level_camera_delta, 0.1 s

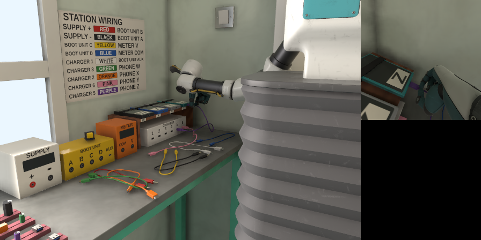R 62 253 1322, -16 96 24, 59 -10 80, 0, tips 17 38 106, 19 52 107, 6 44 67, -9 41 59, -21 39 54. Base. Camera 361, 0 23 97, 100 0 0

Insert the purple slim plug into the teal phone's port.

R492497503500502500500t502510495i502489494m500501499r499501499l500501499 B500500500
